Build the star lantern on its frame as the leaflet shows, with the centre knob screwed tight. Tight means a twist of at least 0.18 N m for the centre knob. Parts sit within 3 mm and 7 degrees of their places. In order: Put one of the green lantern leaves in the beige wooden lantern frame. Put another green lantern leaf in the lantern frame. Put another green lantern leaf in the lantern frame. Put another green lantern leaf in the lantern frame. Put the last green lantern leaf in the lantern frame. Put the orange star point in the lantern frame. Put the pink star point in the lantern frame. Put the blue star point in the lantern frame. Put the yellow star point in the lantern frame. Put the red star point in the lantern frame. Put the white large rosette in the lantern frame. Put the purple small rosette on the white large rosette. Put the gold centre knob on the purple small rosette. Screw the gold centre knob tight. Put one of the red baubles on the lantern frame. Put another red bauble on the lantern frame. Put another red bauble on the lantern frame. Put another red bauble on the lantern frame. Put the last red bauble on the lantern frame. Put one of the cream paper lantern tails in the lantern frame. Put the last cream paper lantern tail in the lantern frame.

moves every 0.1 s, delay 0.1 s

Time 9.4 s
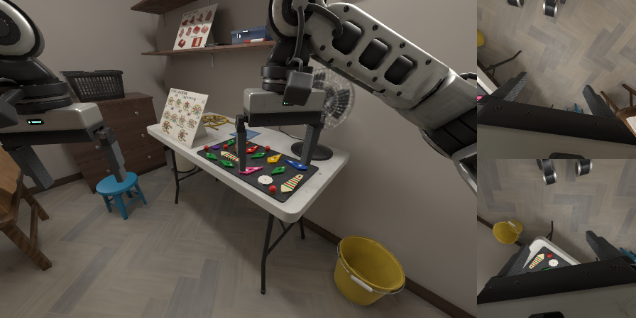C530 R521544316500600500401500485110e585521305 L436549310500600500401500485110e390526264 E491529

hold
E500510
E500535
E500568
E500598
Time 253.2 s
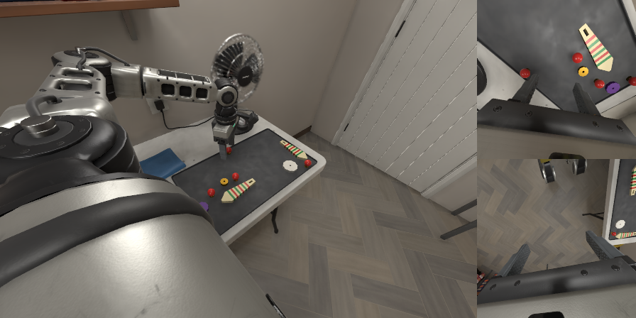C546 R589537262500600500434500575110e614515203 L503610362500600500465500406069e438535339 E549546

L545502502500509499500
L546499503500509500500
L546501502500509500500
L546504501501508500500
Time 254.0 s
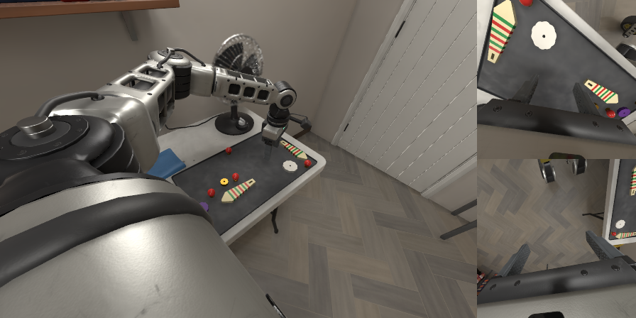C546 R589537262500600500434500575110e614515203 L542612362499600500445499417069e475538346 E549546

L540514501e543508493
L535521500
L521524500
L507522500
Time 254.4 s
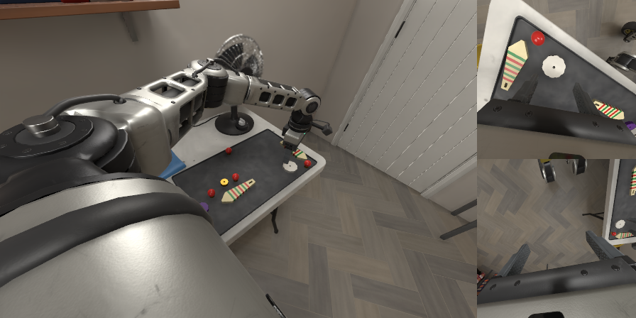C546 R589537262500600500434500575110e614515203 L556620362499600499444499417069e491543342 E549546

L500513501
hold
hold
hold
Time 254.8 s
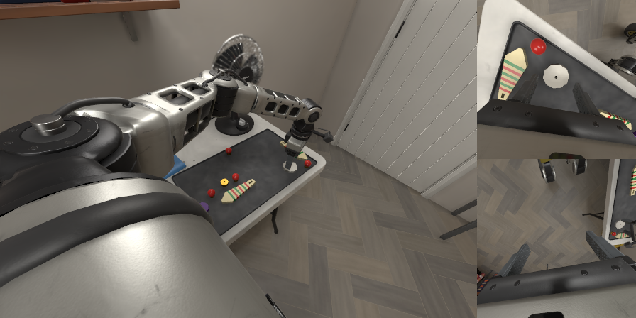C546 R589537262500600500434500575110e614515203 L557624362500600500444500417069e492545341 E549546

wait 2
L500501500
L500504500
L500506500
L500506501
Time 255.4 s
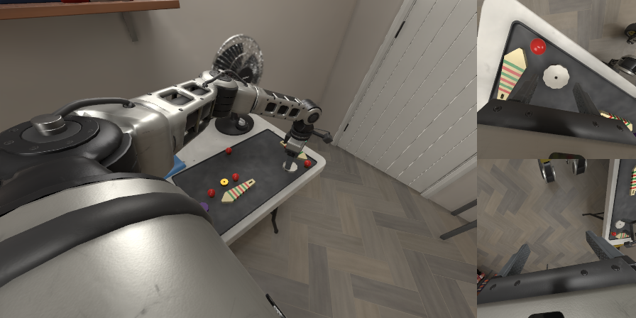C546 R589537262500600500434500575110e614515203 L557625363500600500444500417069e492546341 E549546

L500506501
L500506500
L501506500
L501506500
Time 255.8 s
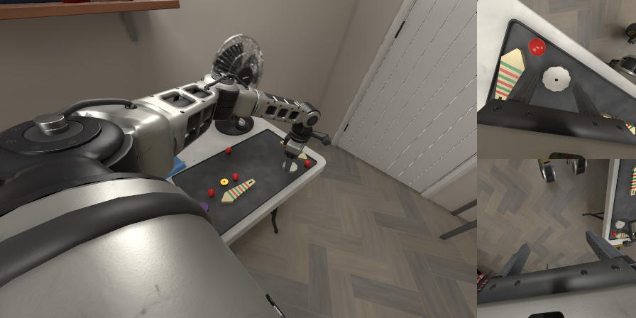C546 R589537262500600500434500575110e614515203 L557628363500600500444500417069e493547341 E549546

L500506500
L500506500
L500506500
L500506500
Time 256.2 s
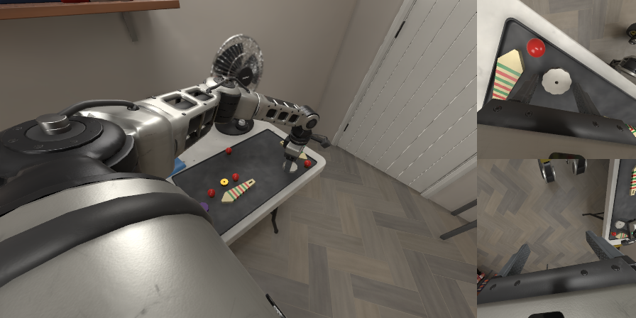C546 R589537262500600500434500575110e614515203 L557631363500600500444500417069e494549340 E549546

L500506500
hold
hold
hold
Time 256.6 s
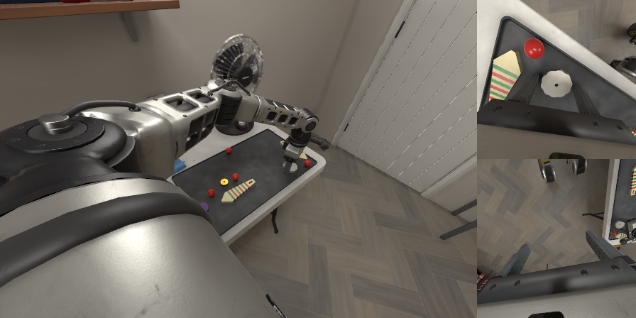C546 R589537262500600500434500575110e614515203 L557632363500600500444500417069e494550340 E549546

hold
hold
L499500500
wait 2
L500500500500501500500
hold
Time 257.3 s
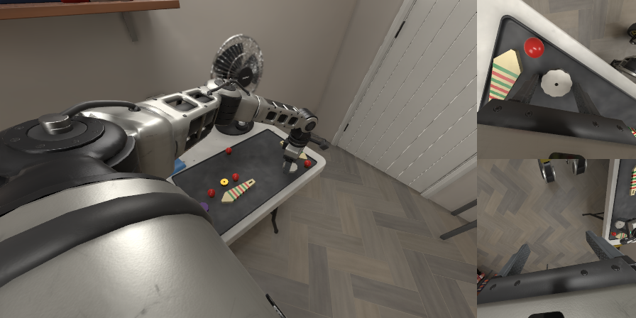C546 R589537262500600500434500575110e614515203 L557632363500600500443500418069e494550340 E549546

L500500500500500500460
L500500500500500500460
L500500500500500500460
L500500500500500500490
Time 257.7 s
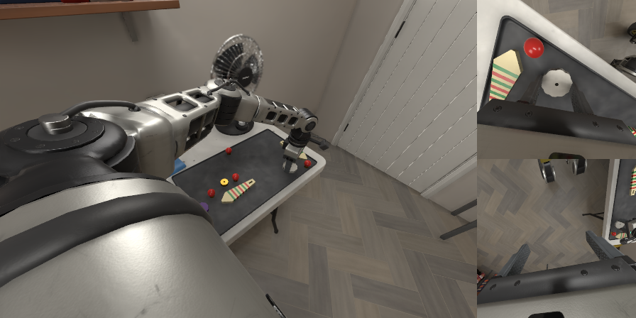C546 R589537262500600500434500575110e614515203 L557632363500600500443500418053e494550340 E549546

L500500500500500500490
L500500500500500500490
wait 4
L500492499
L500483498
L500474498e493483506
L498469498
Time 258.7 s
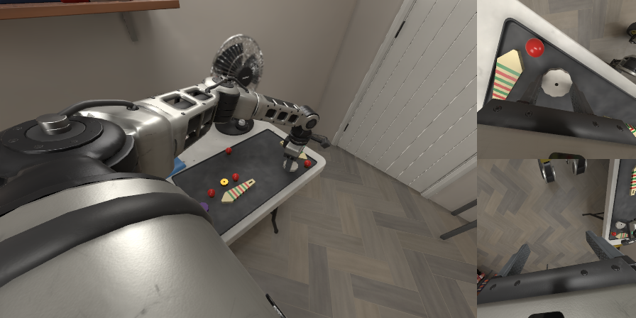C546 R589537262500600500434500575110e614515203 L557627362500600500443500418053e492546341 E549546

L493468495
L487471491
L485479490
L488487491
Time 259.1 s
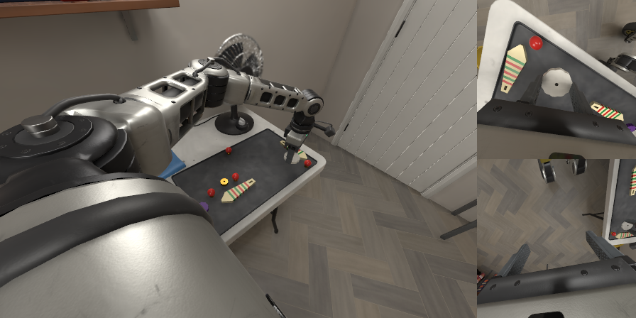C546 R589537262500600500434500575110e614515203 L552612359500600500443500418053e484539344 E549546

L493494495
hold
L500500500
hold
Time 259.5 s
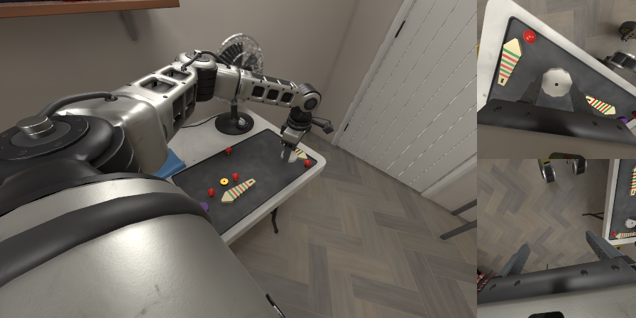C546 R589537262500600500434500575110e614515203 L550611358500600500443500418053e481538345 E549546

hold
hold
B495500503
B483500513
B468499524
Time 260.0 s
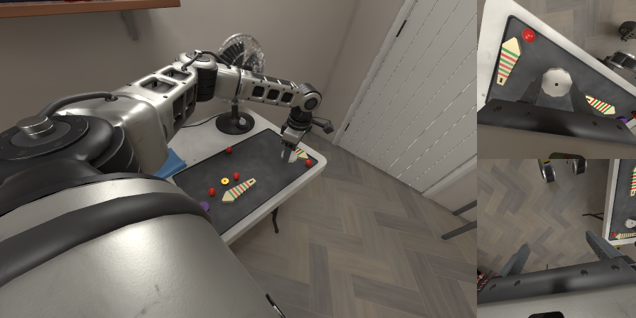C546 R589537262500600500434500575110e614515203 L550611357499600500443499418053e484538346 E549546

Re500496498 B457499532
R498499499 B455499532
L499500500 B463499527
B479499516
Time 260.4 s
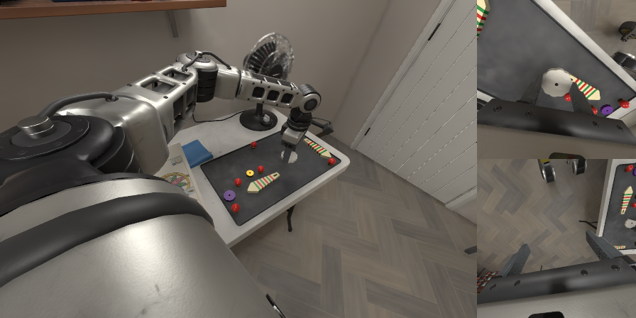C546 R589537262500600500434500575110e615514203 L550611358500600500443500418053e484538346 E549546

L502501500
hold
hold
hold
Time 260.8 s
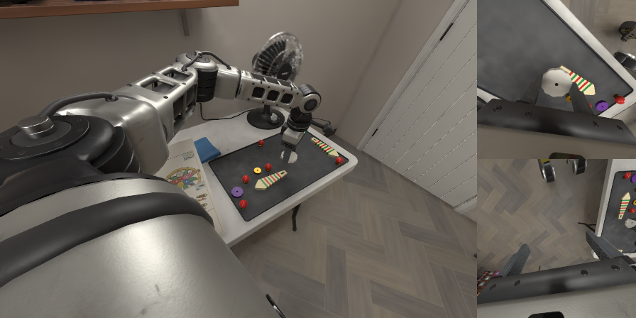C546 R589537262500600500434500575110e613514202 L550612357500600500443500418053e481538345 E549546

hold
hold
L491500502
L480499504
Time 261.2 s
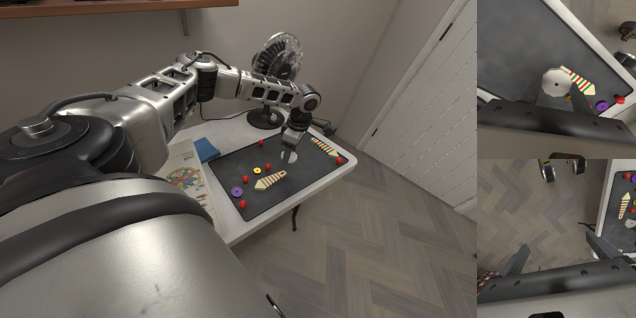C546 R589537262500600500434500575110e614514202 L547611358500600500443500418053e480538345 E549546

L469498507500501500500
L463497509
L459497509499501500500
L457498509
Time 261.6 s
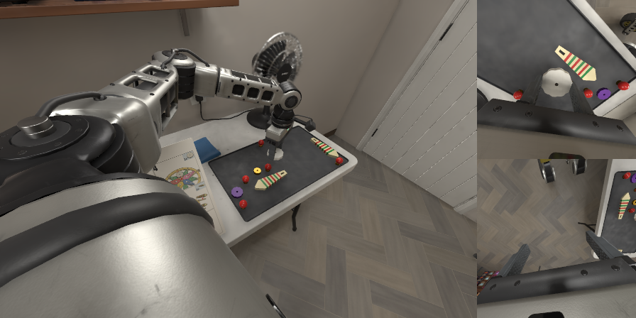C546 R589537262500600500434500575110e614514202 L534610361500600500442500419053e465537346 E549546

L456497509500501501500
L456496509500501501500
L456496508500501500500
L456498507500501500500
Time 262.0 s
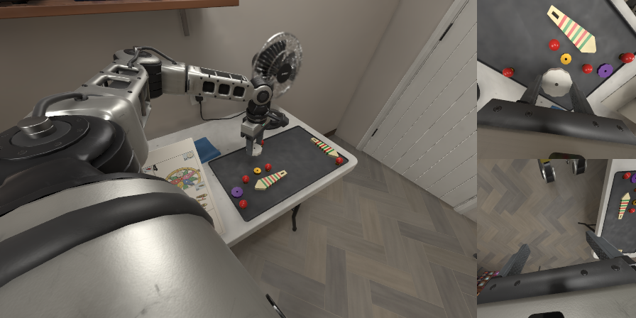C546 R589537262500600500434500575110e614514202 L514609365500600500441500419053e448536343 E549546

L456498506500501500500
L456497506
L456497504500501501500
L456498502499502501500
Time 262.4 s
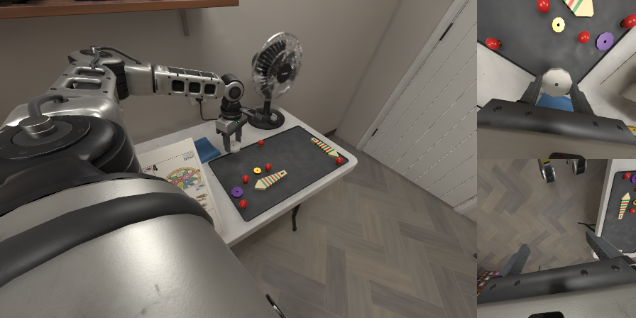C546 R589537262500600500434500575110e614514202 L495608368500600500439500420053e432534336 E549546

L456498501
L456498500500501500500
L456498501
L456498502500501500500
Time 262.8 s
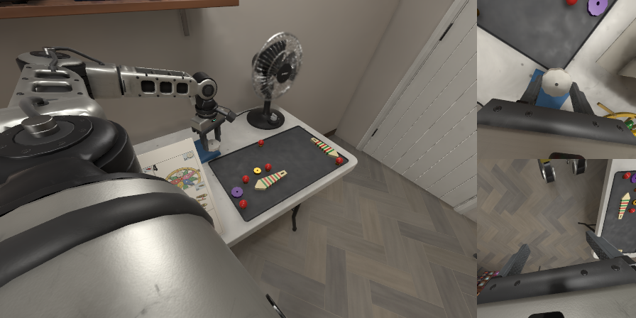C546 R589537262500600500434500575110e614514202 L475607368500600500438500422053e419533327 E549546

Re500500500 L457498502e478501477
L457499502500501500500
L457498502
L456497501500501501500
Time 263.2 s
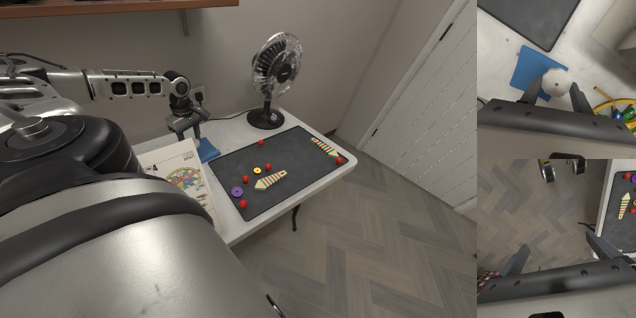C546 R589537262500600500434500575110e614514202 L456606369501600500437500422053e410532317 E549546

L456498501
L456499501500501500500
L457499500500501500500
L457499499500501501500e489501481
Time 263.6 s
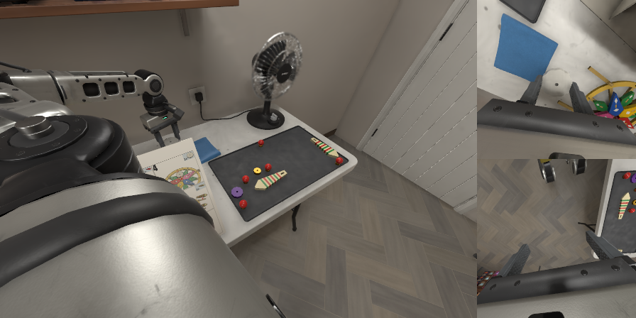C546 R589537262500600500434500575110e614514202 L437605369500600500435500424053e404531308 E549546

L457500495500502501500
L458500491
L458498486500501500500
L457497483500501500500
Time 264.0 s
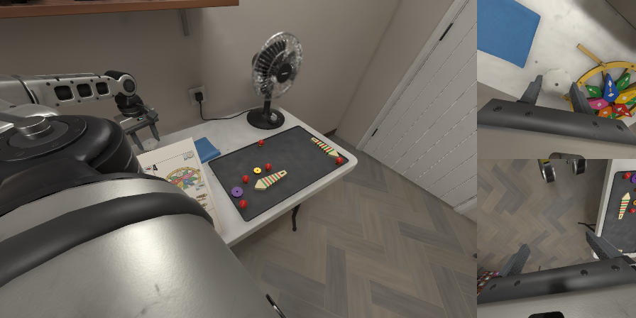C546 R589537262500600500434500575110e614514202 L418605366500600500434500425053e400531298 E549546

L458498481500501500500e491501473
L459499479500501500500
L461499478500501500500
L462498477
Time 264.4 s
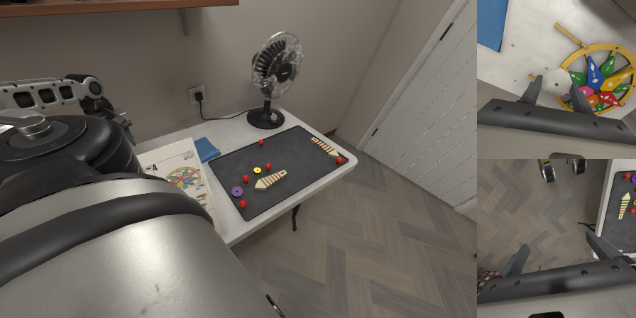C546 R589537262500600500434500575110e614514202 L400604357500600500432500426053e397530287 E549546

L463498476499501501500
L463499476
L463499477500501500500
L463500478e498506482
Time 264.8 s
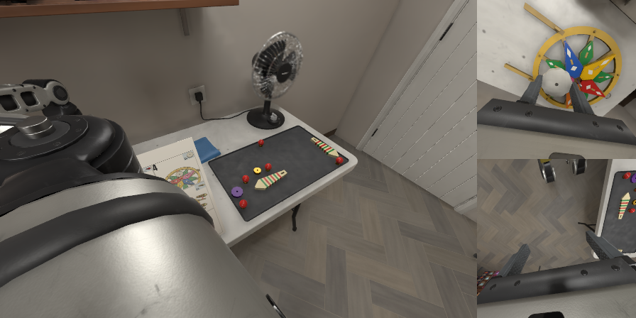C546 R589537262500600500434500575110e614514202 L382603345500600500431500427053e395529278 E549546

L463505480e499508488
L466511484
L479516492
L492519498
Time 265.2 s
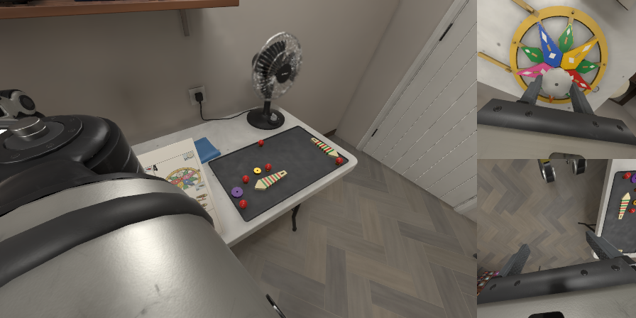C546 R589537262500600500434500575110e614515202 L370609340500600500431500427053e395534275 E549546

L499513501
hold
hold
hold
hold
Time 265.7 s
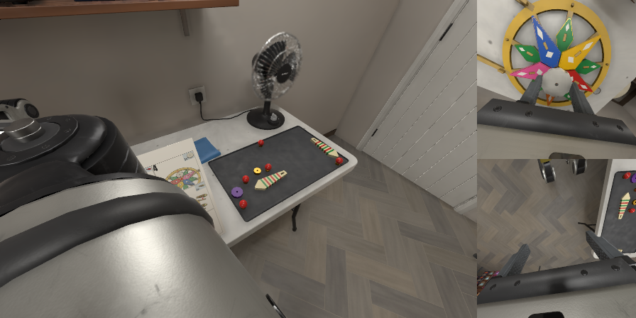C546 R589537262500600500434500575110e614514202 L370611340500600500431500427053e395535275 E549546

hold
hold
L501500500
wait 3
L500504499
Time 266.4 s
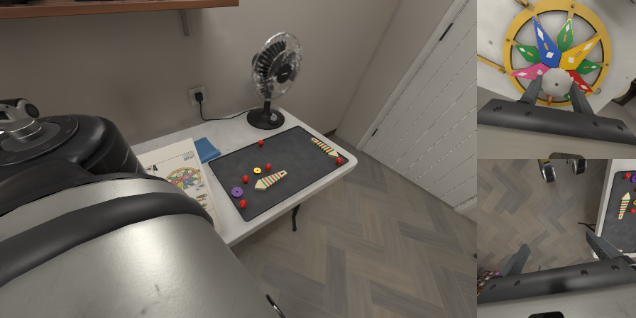C546 R589537262500600500434500575110e614514202 L370611340500600500431500427053e395535275 E549546

L500508499
L500509500
L500508500500501500500
L500505500
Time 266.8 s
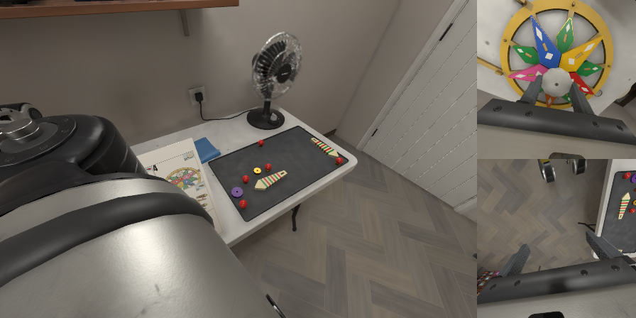C546 R589537262500600500434500575110e614514202 L371615339500600500431500428053e395537276 E549546

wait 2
L500500500
L500502499
L499503499500499500500
L499504499
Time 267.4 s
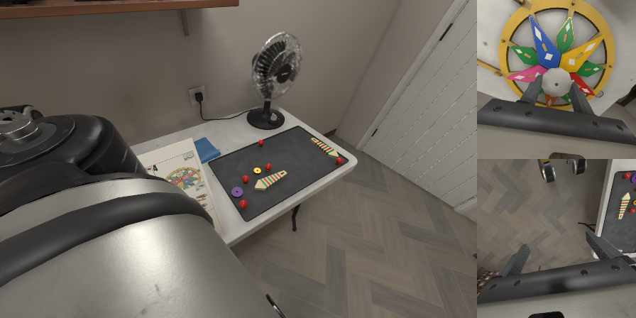C546 R589537262500600500434500575110e614514202 L370616339500600500431500427053e395537276 E549546

L500505499
L500505499
L499504500
L499504500
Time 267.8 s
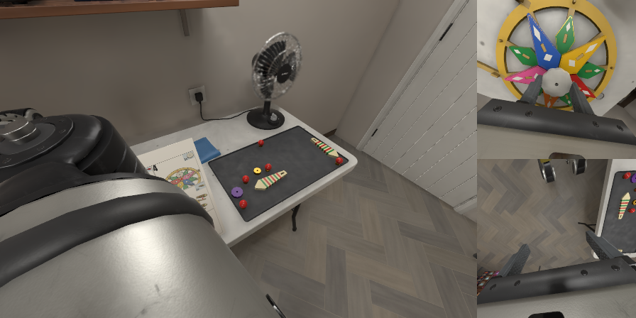C546 R589537262500600500434500575110e614514202 L370617339500600500431500427053e395538276 E549546

L500504500
L500504500
L500504500
L500500500
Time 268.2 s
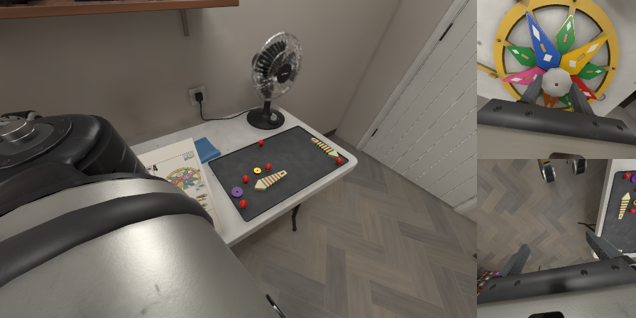C546 R589537262500600500434500575110e614515203 L370619339500600500431500427053e395539277 E549546

hold
hold
hold
hold
hold
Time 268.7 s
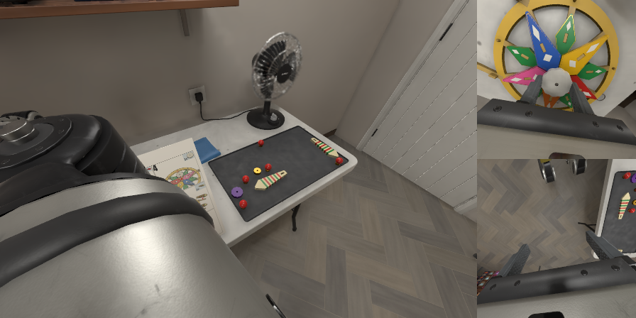C546 R589537262500600500434500575110e614514202 L370619339500600500431500427053e395539276 E549546

hold
L501502500
L502504500
L502506500
L500500500
hold
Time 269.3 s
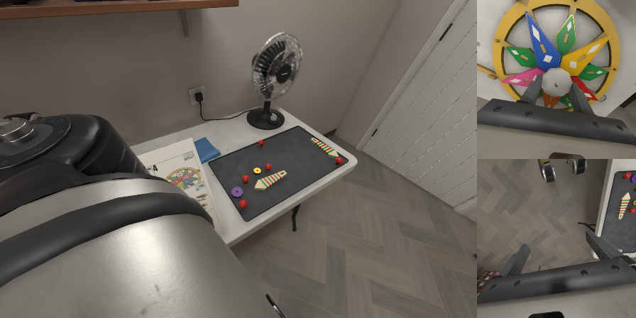C546 R589537262500600500434500575110e614514202 L371620339500600500431500427053e396539276 E549546

L500497500
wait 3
L501500500
L501501500
L500503500
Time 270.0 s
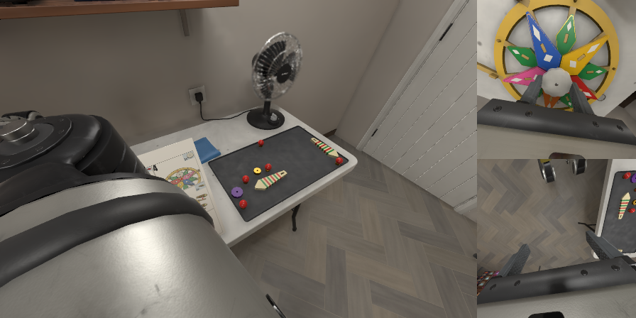C546 R589537262500600500434500575110e614514202 L371619339500600500431500427053e395539276 E549546

L500503500
L500503500
L500503500
L500503500
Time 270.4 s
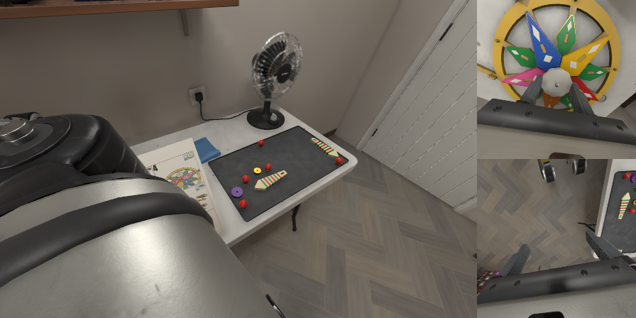C546 R589537262500600500434500575110e614514202 L371620339500600500431500427053e396540277 E549546

L500503500
L500503500
L500503500
L500503500
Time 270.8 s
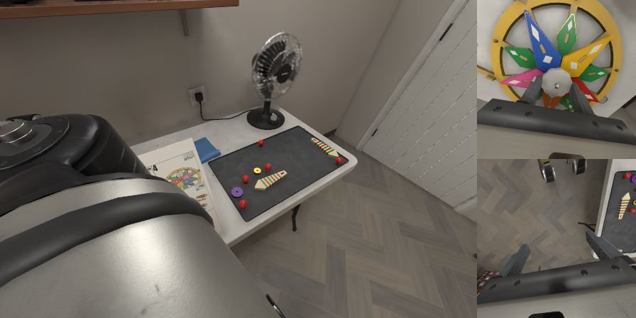C546 R589537262500600500434500575110e614514202 L371622339500600500431500427053e396540277 E549546

L500503500
L500503500
L500503500
L500503500
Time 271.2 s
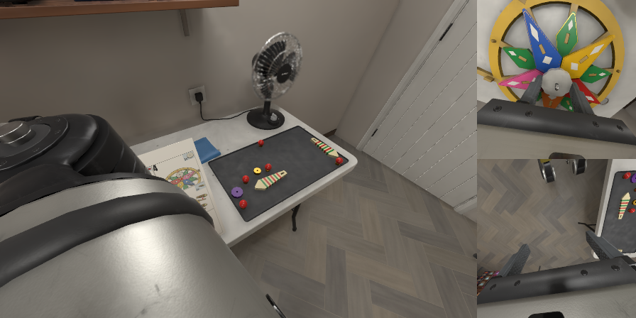C546 R589537262500600500434500575110e614514202 L371623339500600500431500427053e396541277 E549546

L500502500
L500502500
L500503500
L500503500
